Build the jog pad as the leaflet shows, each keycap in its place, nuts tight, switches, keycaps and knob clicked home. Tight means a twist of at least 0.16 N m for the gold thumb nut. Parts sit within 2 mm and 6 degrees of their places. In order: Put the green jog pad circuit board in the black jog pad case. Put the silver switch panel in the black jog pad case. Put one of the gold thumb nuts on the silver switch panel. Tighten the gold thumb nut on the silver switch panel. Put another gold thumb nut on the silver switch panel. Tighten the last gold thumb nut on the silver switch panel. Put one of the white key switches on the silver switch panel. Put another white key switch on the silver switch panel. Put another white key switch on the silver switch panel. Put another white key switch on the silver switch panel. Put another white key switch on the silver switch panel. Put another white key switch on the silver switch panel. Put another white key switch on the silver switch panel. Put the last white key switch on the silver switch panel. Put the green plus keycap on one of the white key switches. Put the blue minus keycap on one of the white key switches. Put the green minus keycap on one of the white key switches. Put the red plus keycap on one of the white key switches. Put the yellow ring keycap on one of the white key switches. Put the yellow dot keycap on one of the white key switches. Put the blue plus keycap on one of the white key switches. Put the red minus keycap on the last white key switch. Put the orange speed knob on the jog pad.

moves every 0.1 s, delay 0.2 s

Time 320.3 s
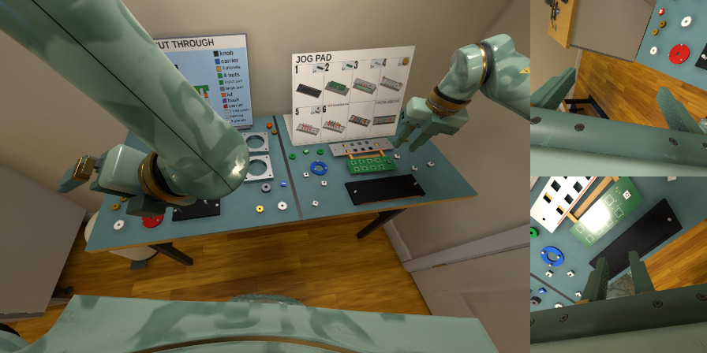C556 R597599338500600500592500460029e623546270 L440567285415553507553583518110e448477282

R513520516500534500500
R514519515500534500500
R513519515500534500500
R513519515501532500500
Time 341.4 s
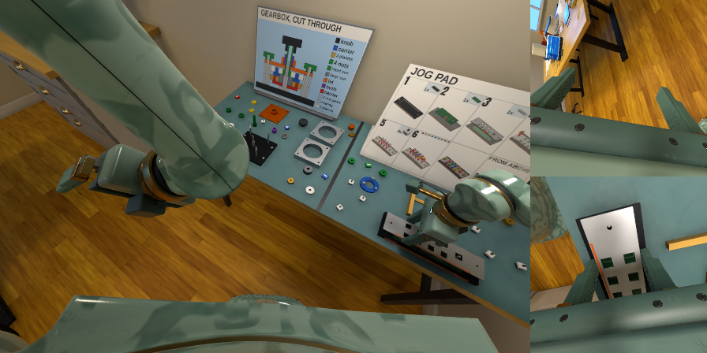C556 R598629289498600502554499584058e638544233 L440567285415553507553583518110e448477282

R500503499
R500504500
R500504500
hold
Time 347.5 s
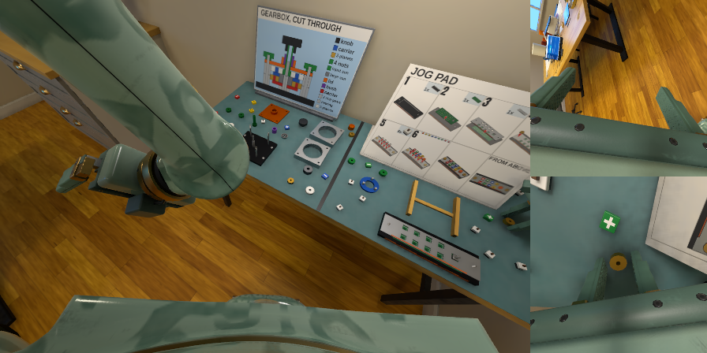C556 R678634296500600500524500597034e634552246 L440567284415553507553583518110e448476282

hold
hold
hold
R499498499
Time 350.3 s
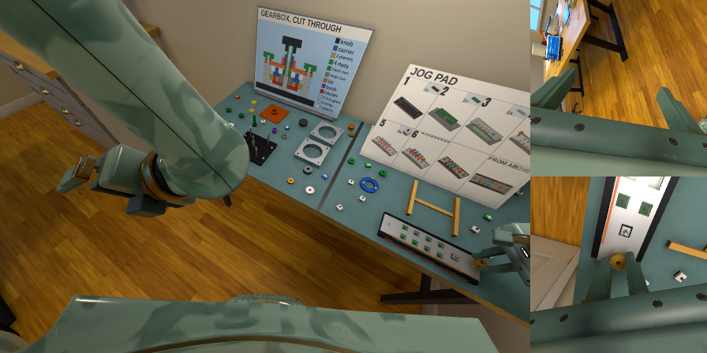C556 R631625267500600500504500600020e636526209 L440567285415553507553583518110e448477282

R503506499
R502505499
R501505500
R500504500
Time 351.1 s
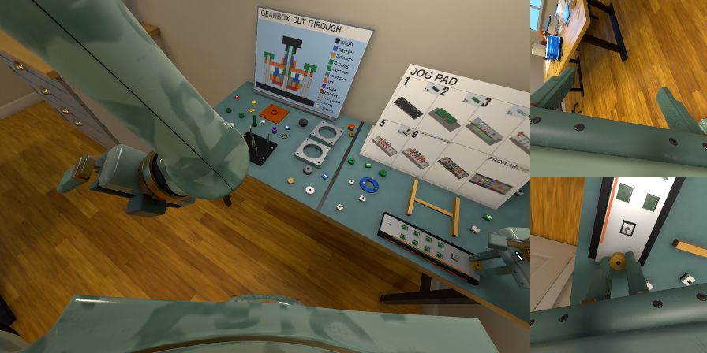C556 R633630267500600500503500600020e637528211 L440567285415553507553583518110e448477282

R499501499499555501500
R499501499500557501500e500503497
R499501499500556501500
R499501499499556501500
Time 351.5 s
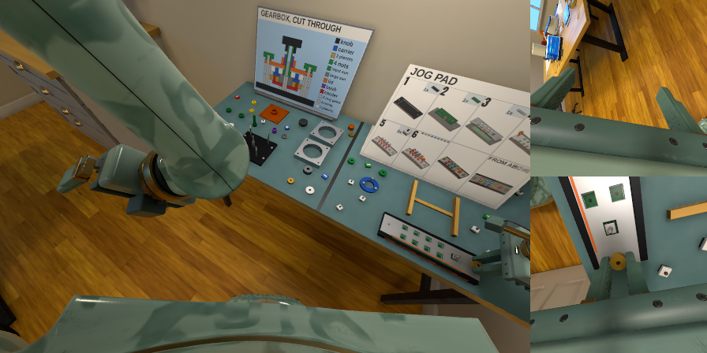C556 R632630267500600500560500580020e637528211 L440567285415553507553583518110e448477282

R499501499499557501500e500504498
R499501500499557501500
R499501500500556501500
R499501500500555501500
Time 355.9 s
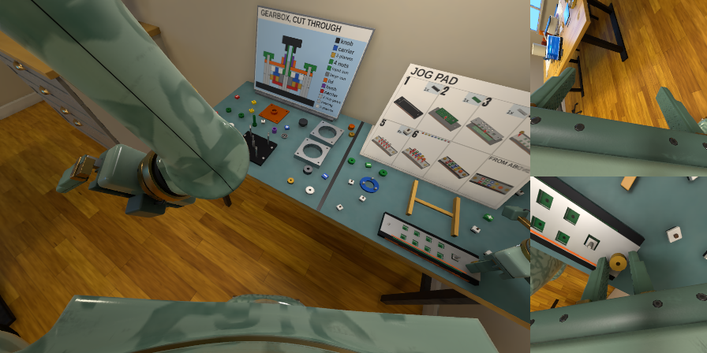C556 R632630266500600500594500535028e637529210 L440567284415553507553583518110e448476282

R500500500501444499500e500500500
R500499500500444499500
R500499500500444499500
R499500500500444500500
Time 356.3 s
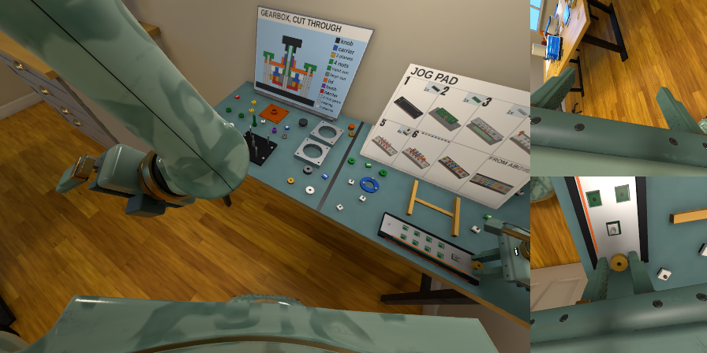C556 R632630266500600500538500593028e637528211 L440567284415553507553583518110e448476282

R499500500500444500500
R500499500501444499500
R500499500501443499500e500499500
R500500500500444499500
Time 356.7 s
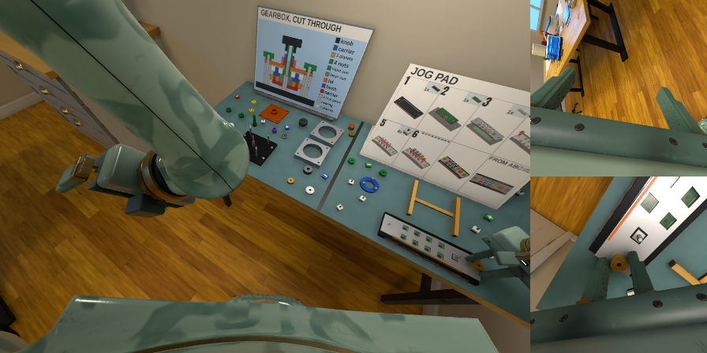C556 R632630267500600500458500591028e637527212 L440567284415553507553583518110e448476281

R500500500500448499500
R500500499500467500500
hold
hold
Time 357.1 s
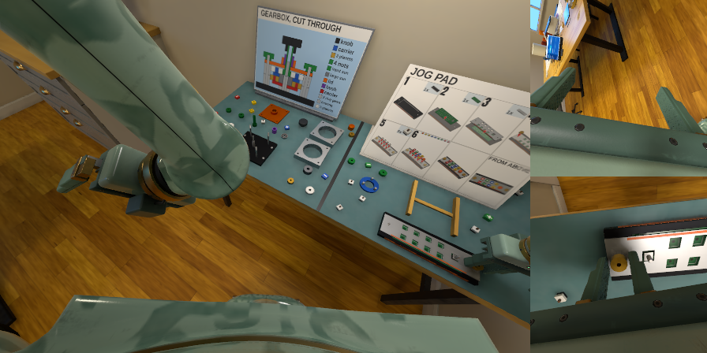C556 R632630267500600500407500536028e637526213 L440567285415553507553583518110e448477282

hold
R500499500500500500493
hold
R500500500500500500493
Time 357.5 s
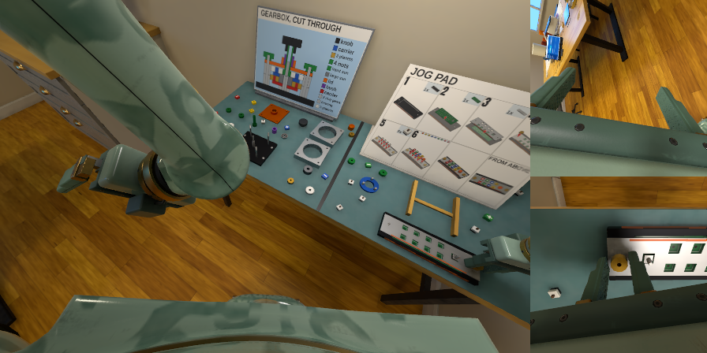C556 R632630267500600500405500532027e637526213 L440567285415553507553583518110e448477282

hold
R500500500500512500500
R500500500500534500500
R500500500500550500500e500503496
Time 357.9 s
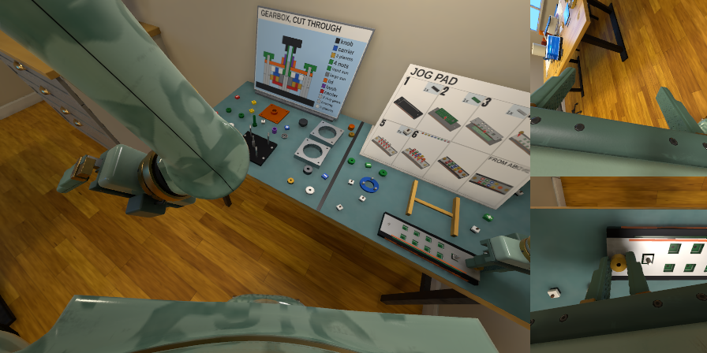C556 R632630267500600500406500533021e637526213 L440567285415553507553583518110e448477282

R500500499500556501500
R500500499500556501500
R500500499499556501500
R500500500499556501500
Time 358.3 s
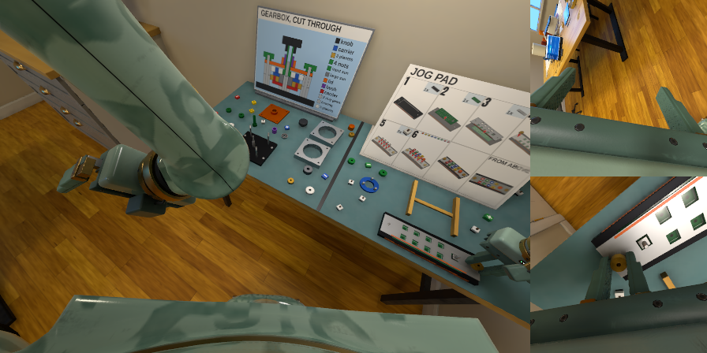C556 R632630267500600500451500587021e637527212 L440567285415553507553583518110e448477282

R500500500500556501500e500503496
R500500499500556501500
R500500499500556501500
R500500499499556500500
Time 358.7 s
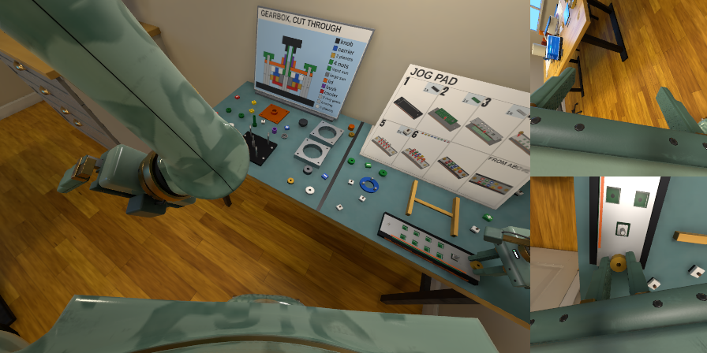C556 R632630267500600500530500595021e637528212 L440567285415553507553583518110e448477282

R499500499499557500500e500503497
R499500500500557501500
R499500500500556501500
R500500500499556501500
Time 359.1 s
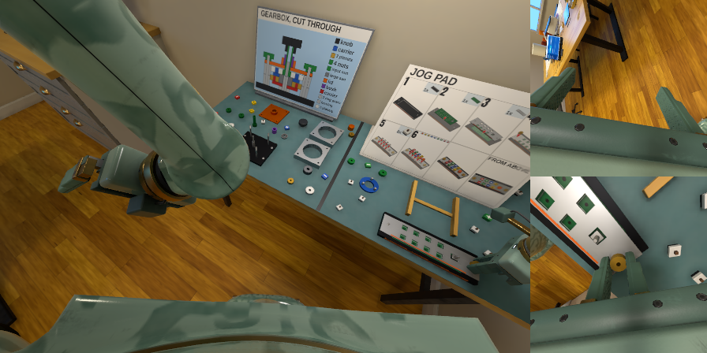C556 R632630267500600500590500543020e637529211 L440567285415553507553583518110e448477282

R500500500499556501500e500504497
R500500500500557501500
R500500500500556501500
R500500500500555501500
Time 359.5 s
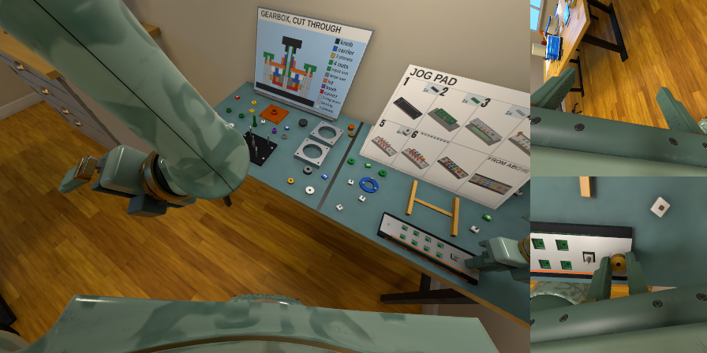C556 R632631267500600500593500462020e637531210 L440567285415553507553583518110e448477282

R500500500500556501500e499505495
R500500500500556501500
R500500500500556501500
R500500499500556501500
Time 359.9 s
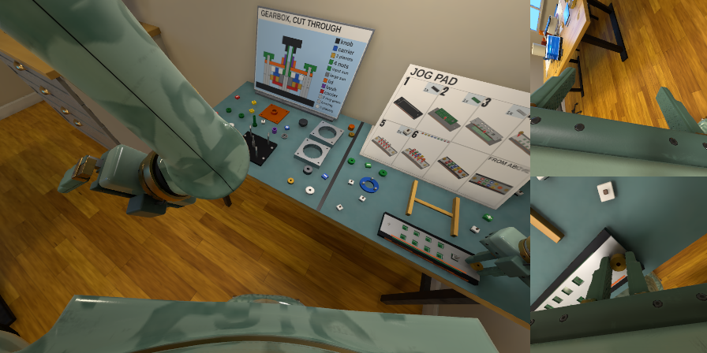C556 R632630267500600500536500407020e637531209 L440567284415553507553583518110e448476282

R500500499499557501500
R500500499499556501500
R500500499500556501500e499506497
R500500499500556501500
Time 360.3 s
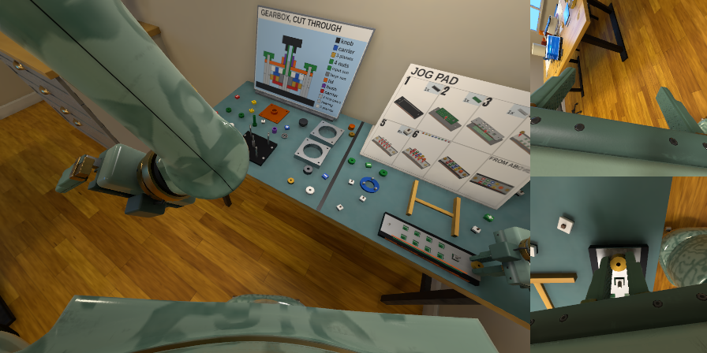C556 R632630267501600500456500410020e637532208 L440567284415553507553583518110e448476281

R500500499499556502500
R500500499499544501500
R500500499500522501500
hold
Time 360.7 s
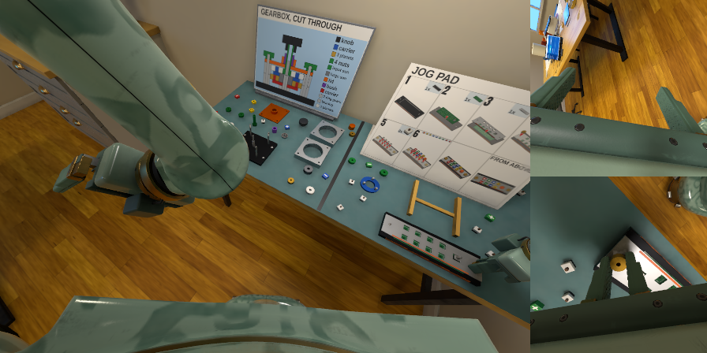C556 R632629266500600500405500469020e636533206 L440566284415553507553583518110e448476281

R500500499500501500500
hold
hold
R500500499499499500510
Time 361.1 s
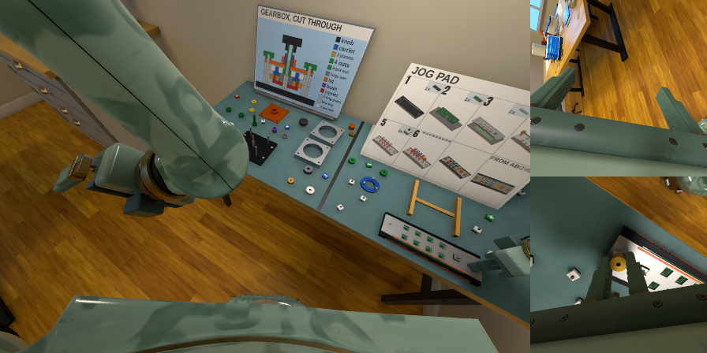C556 R632629266500600500402500481020e636533206 L440566284415553507553583518110e448476281

R500500499499499500508
hold
hold
R500499500501488500500
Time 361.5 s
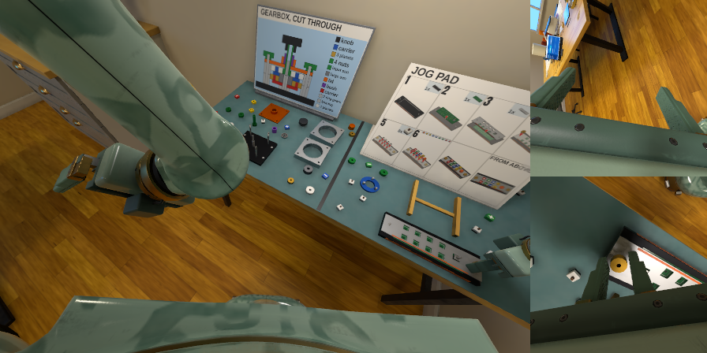C556 R632629266500600500402500480028e636533207 L440566284415553507553583518110e447476281

R500499500501466500500
R500500499500450499500e501498501
R499500500500444499500
R500500500501444499500
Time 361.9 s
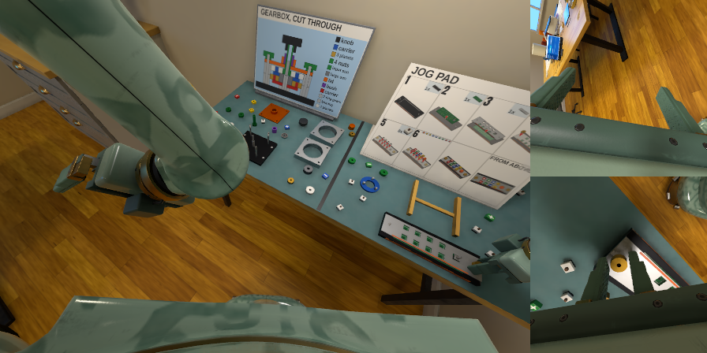C556 R632629266500600500413500450028e636533207 L440566284415553507553583518110e448476281

R500500499501444499500
R500499500501444499500e500498500
R499499500501443499500
R500499500500444499500
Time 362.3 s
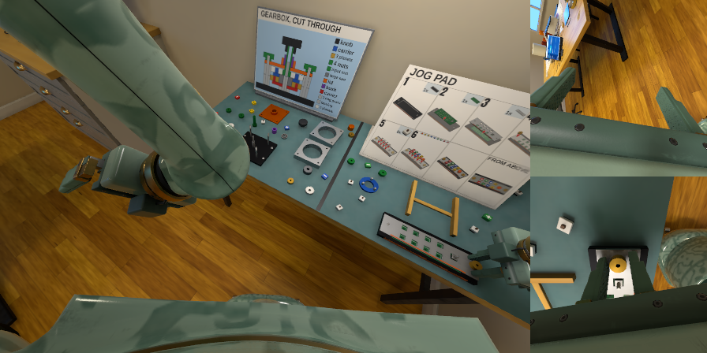C556 R632631267500600500477500403028e637533208 L440568285415553507553583518110e448477282

R500500500500444499500
R500500500500444499500
R499499500501444500500e500499500
R499499500501445500500
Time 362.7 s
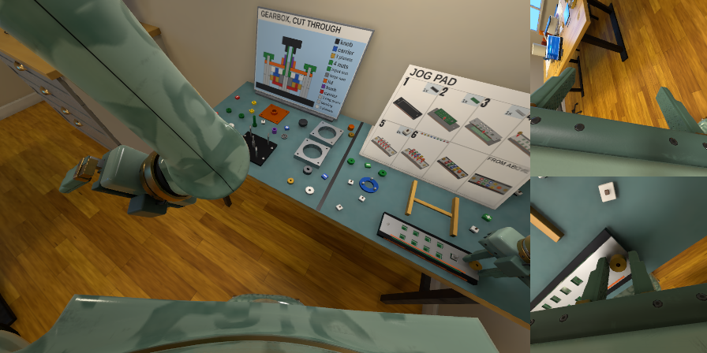C556 R632631267500600500557500418028e637532209 L440568285415553507553583518110e448477282

R500499500501444499500
R500500499500444499500
R500500499500444499500
R500500500501445499500e500498500
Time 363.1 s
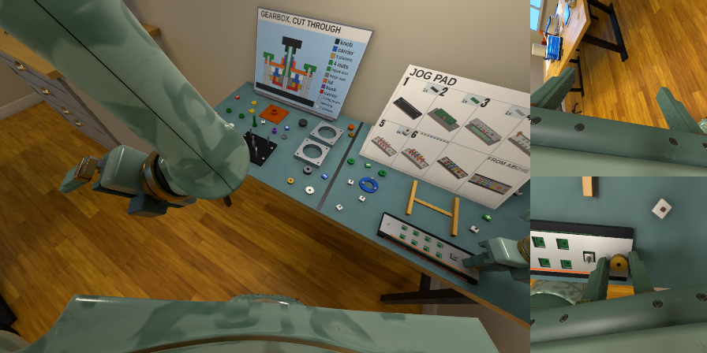C556 R632631267500600500599500485028e637531210 L440568285415553507553583518110e448477282

R500499500501445500500
R500499500500444500500
R500500499500444499500
R500500500501444499500e500500500
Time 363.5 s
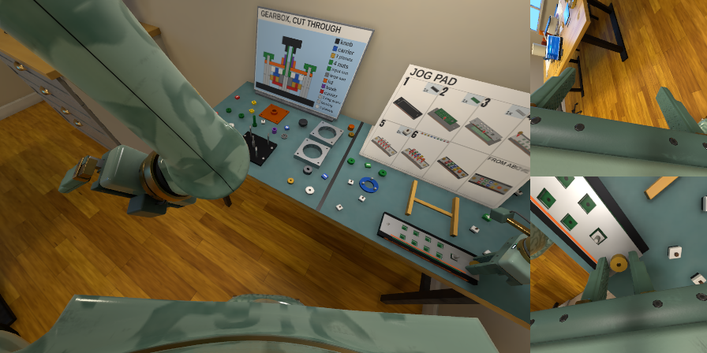C556 R632631267500600500578500562028e637530211 L440567285415553507553583518110e448477282

R500499500501443499500
R500499500500444499500
R500500499500444499500
R500500500500444500500
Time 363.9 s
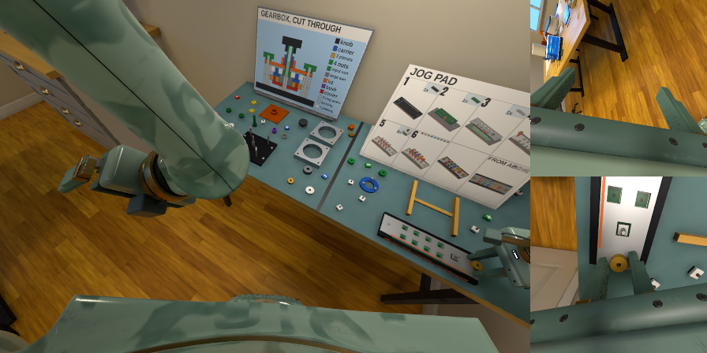C556 R632630267500600500508500600028e637529211 L440567285415553507553583518110e448477282

R500499500500444500500
R500499500500444499500
R500500499501444499500e500500499
R500500499501456499500
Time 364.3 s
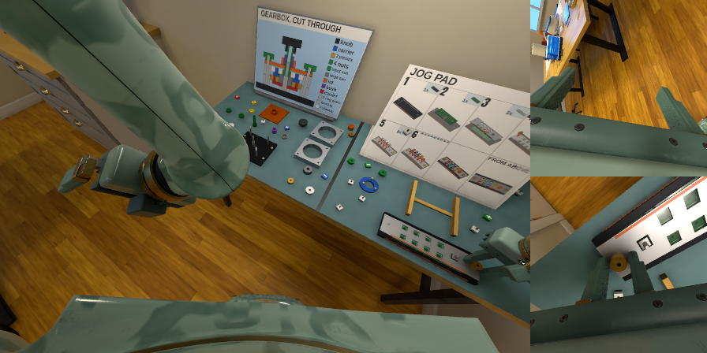C556 R632631267500600500432500574028e637527213 L440567285415553507553583518110e448477282

R500499500500478500500
hold
hold
hold
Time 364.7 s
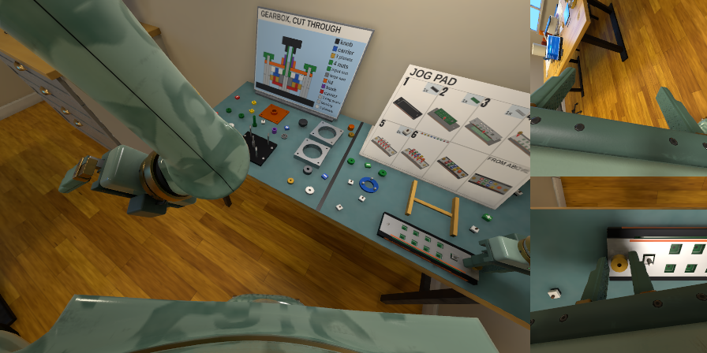C556 R632631267500600500405500531028e637527213 L440567285415553507553583518110e448477282

R500500499500500500493
hold
R500500500500500500493
hold
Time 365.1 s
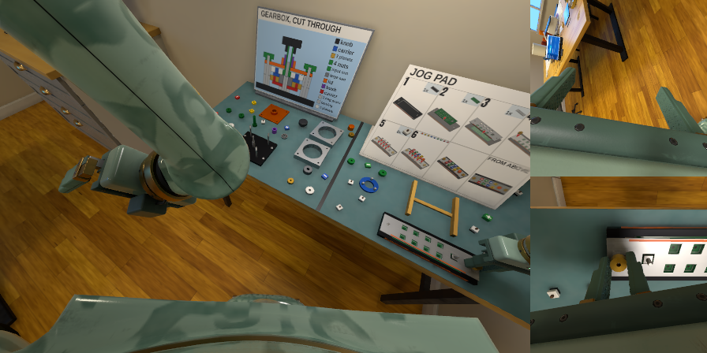C556 R632631267500600500405500531022e637527213 L440567285415553507553583518110e448477282

R500500500500513500500
R500500500500535500500
R500500499500550500500
R500500499500555501500
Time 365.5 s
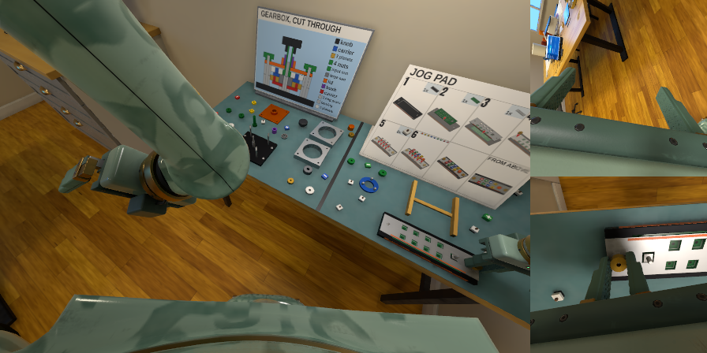C556 R632631267500600500410500544021e637527213 L440567285415553507553583518110e448477282

R500500499500556501500
R500500500500557501500e499506497
R500500500499556501500
R500500499500556501500
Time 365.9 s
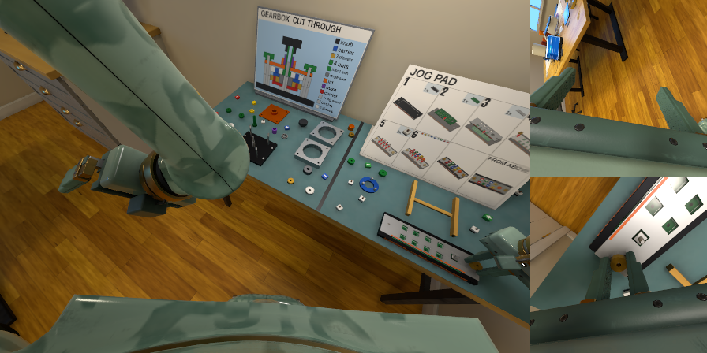C556 R632631267500600500469500595021e637527213 L440567285415553507553583518110e448477282

R500500499500556501500
R500500499500557501500
R500500499499557501500
R500500499499556500500e500505497
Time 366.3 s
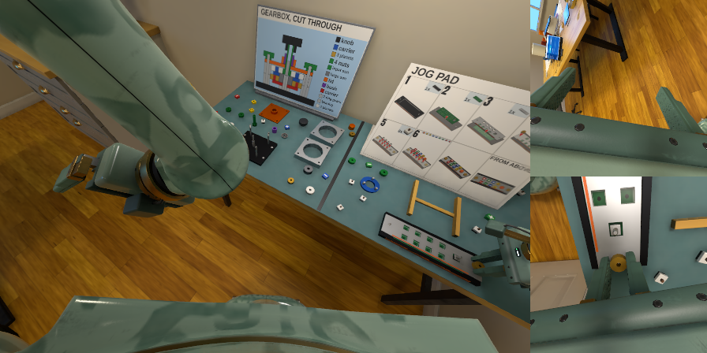C556 R632629266500600500549500587021e637527211 L440566284415553507553583518110e448476281

R499500500499556500500
R499500500500557501500
R499500500500556501500
R500500500499556501500
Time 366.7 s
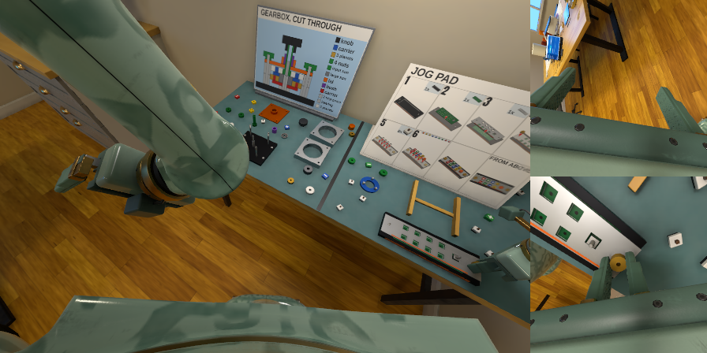C556 R632630266500600500597500523020e637529210 L440566284415553507553583518110e448476281

R500500500499556501500
R500500500500556501500e500504497
R500500500500556501500
R500500500500557501500
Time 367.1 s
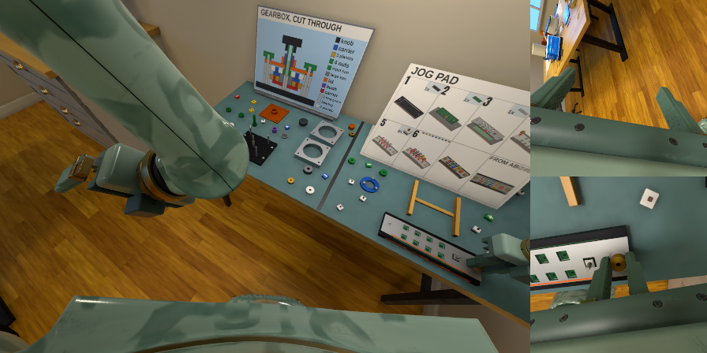C556 R632630266500600500584500445020e637530210 L440566284415553507553583518110e448476281

R500500500500557501500
R500500500500557501500e499506496
R500501499500557501500
R500501499500556501500
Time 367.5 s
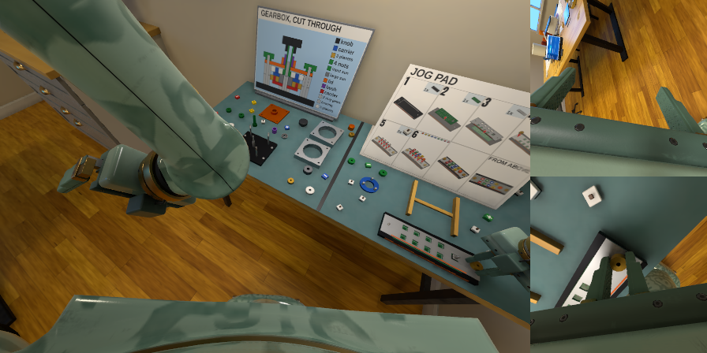C556 R632630267501600500516500401020e637531209 L440567285415553507553583518110e448477282

R500501499499555501500
R500501499499556502500
R500501499499556501500
R500501499499556501500e500505497
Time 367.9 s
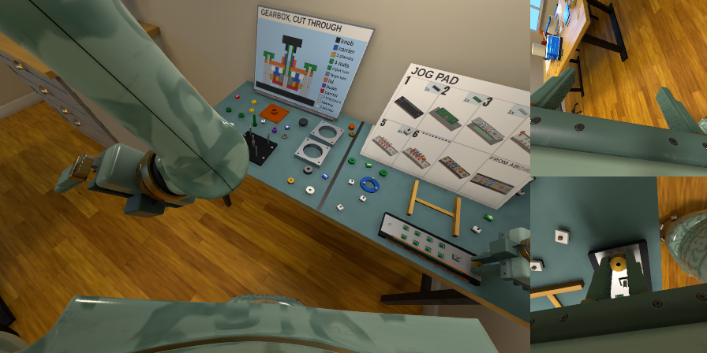C556 R632630267501600500439501421020e637532208 L440566284415553507553583518110e448476281

R500501499500544501500
R500501499500522501500
hold
hold
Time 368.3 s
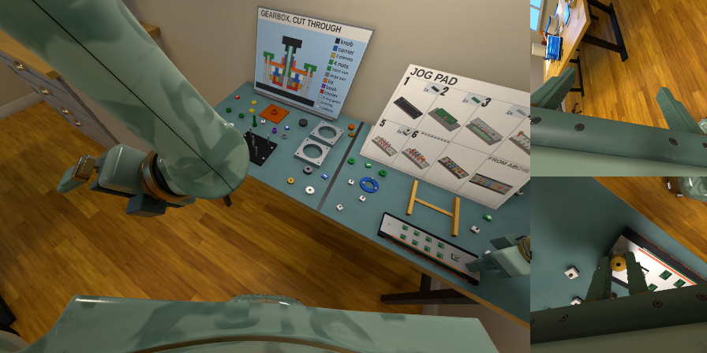C556 R632631267501600501402501479020e637535207 L440567285415553507553583518110e448477282

hold
R500500499500500500510
R500500499500500500508
R500500499
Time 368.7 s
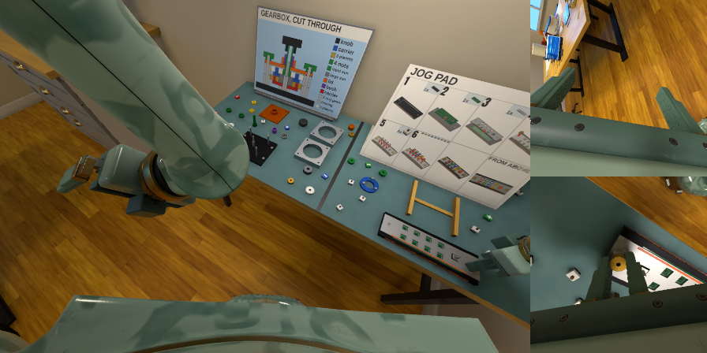C556 R632630267500600500402500480022e637535207 L440567285415553507553583518110e448477282

hold
R499500500500487500500
R500500500500466500500
R500499500500450499500
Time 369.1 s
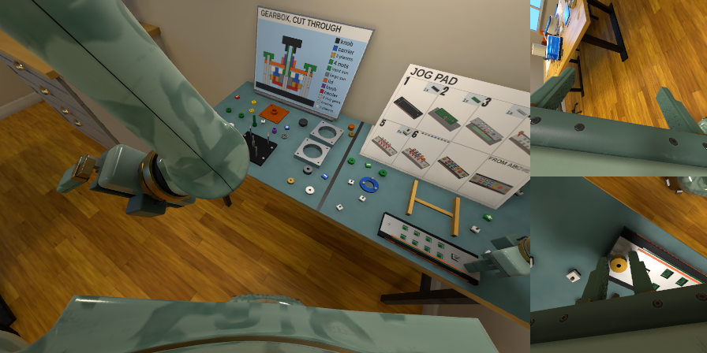C556 R632631267500600500402500479028e636534207 L440567285415553507553583518110e448477282

R500499500500444499500
R499499500501444499500e500499501
R500500499501444499500
R500499500501444499500
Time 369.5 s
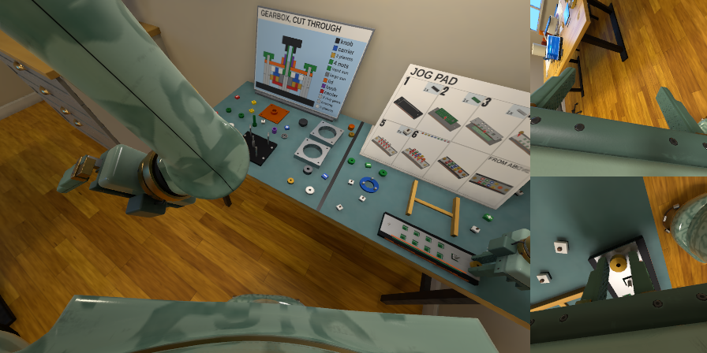C556 R632631267500600500440500420028e637533208 L440567285415553507553583518110e448477282

R500499500500443499500
R500500500500444499500
R500500499500444499500e500499501
R500499500501444499500
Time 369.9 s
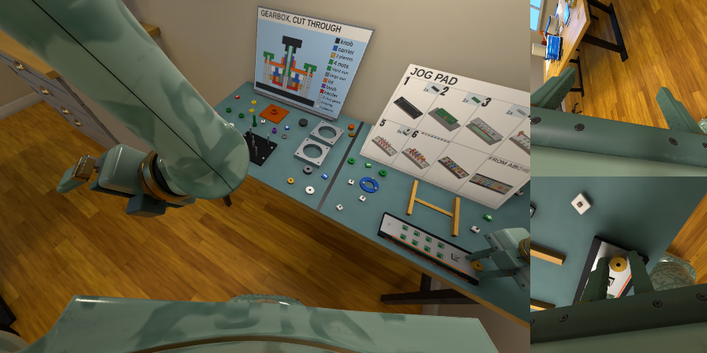C556 R632630267500600500518500402028e637532209 L440567285415553507553583518110e448477282

R499499500501444500500
R499499500500444500500
R500500499500444499500
R500500499501444499500e500499500
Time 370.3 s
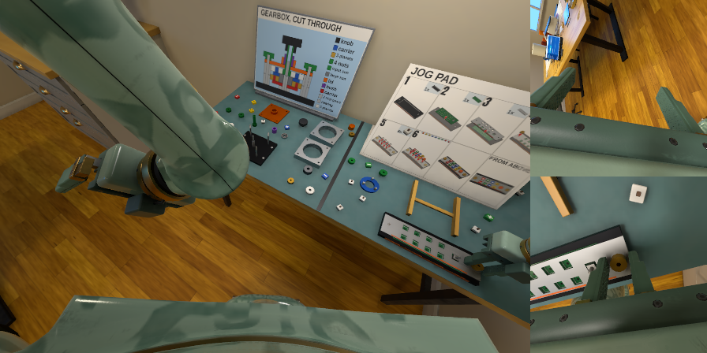C556 R632630266500600500585500447028e637530209 L440567284415553507553583518110e448476281

R500499500501445499500
R500499500501444499500
R500500500500444500500
R500500500500443500500
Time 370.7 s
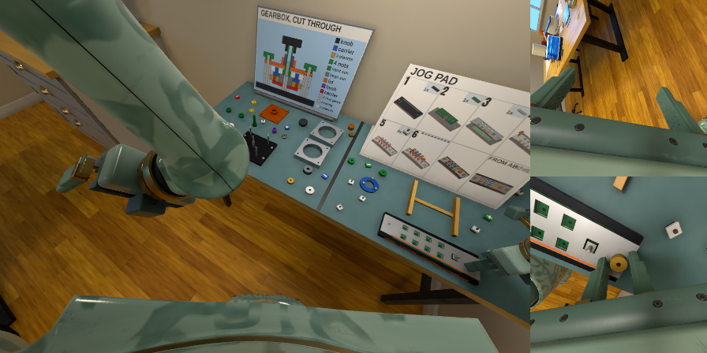C556 R632630267500600500597500525028e637530210 L440567285415553507553583518110e448477282

R500499500500443499500e500500500
R499499499501443499500
R500499499501445499500
R500500500500445499500
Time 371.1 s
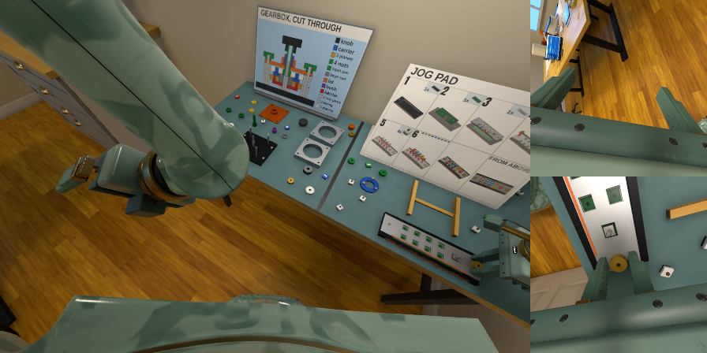C556 R632630267500600500547500588028e637528211 L440567284415553507553583518110e448476281

R500500500500444499500
R500500500500444500500
R500499500500444500500e500500500
R500499500500444499500
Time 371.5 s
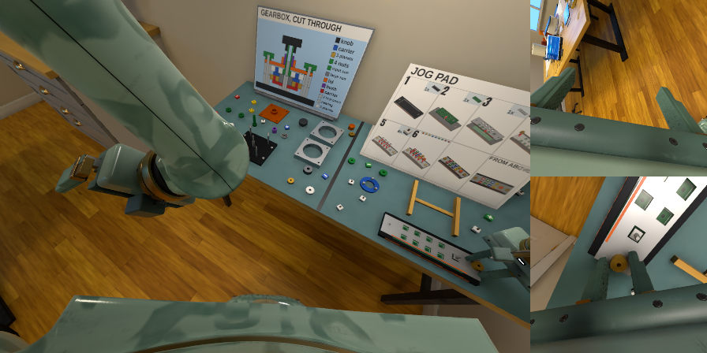C556 R632630266500600500467500594028e637527212 L440567284415553507553583518110e448476281

R500499500501444499500
R500500499500457500500
R500500499500478500500
hold
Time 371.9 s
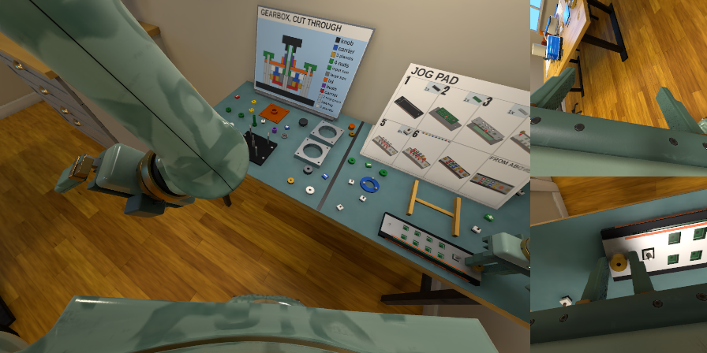C556 R632630266500600500409500542028e637526212 L440566284415553507553583518110e448476281

hold
R499499500500500500493
hold
R500499500500500500493
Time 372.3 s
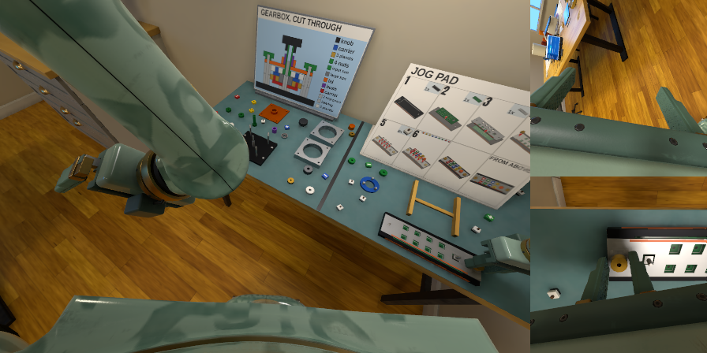C556 R632630266500600500405500532028e637526213 L440566284415553507553583518110e448476281

hold
R500499500500504500500
R500499500500523500500
R500499500500544500500
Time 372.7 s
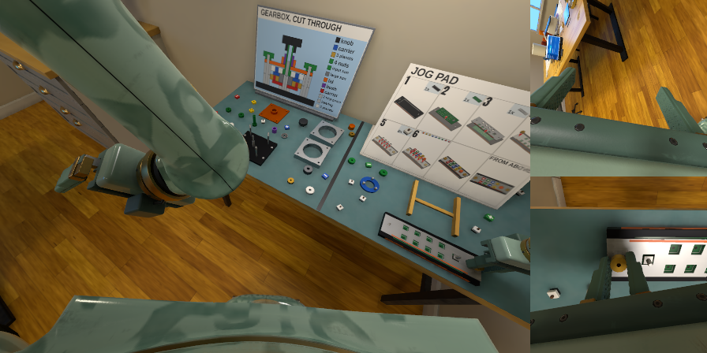C556 R632630266500600500405500532021e637526213 L440566284415553507553583518110e448476281

R500499500500554501500e500504496
R500500500500556501500
R500500500500556501500
R500500499500557501500
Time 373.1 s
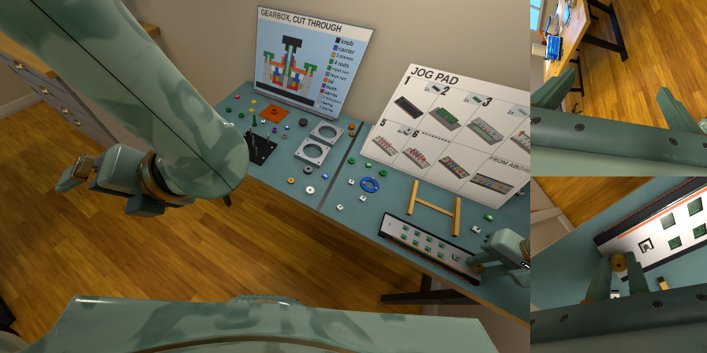C556 R632630266500600500441500581021e637527212 L440567284415553507553583518110e448476281

R500500499499556501500
R500500499499557501500
R500500499499556501500e500504497
R500500499500556500500
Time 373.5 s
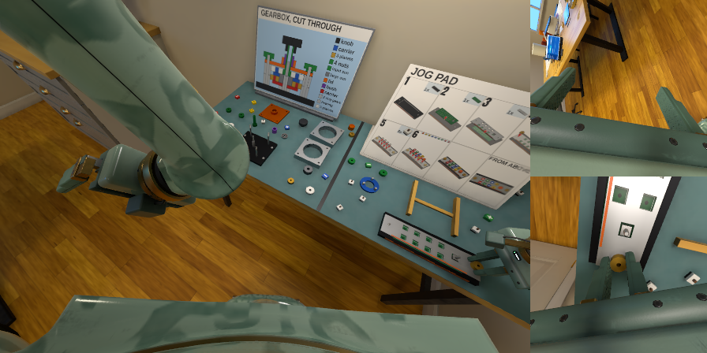C556 R632630267500600500520500598020e637528212 L440567285415553507553583518110e448477282

R500500499500556501500
R500500499499556501500
R500500499499555501500e500503498
R500500499499556501500
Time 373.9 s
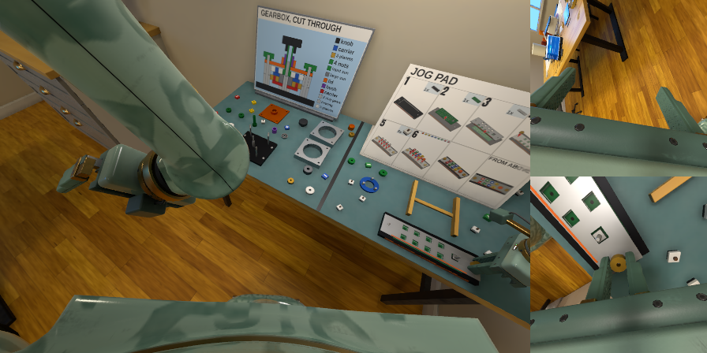C556 R632630267500600501586500551020e637529211 L440567285415553507553583518110e448477282

R500500499499556501500
R500500499499556501500e500503497
R499500499499557501500
R499500499499557501500
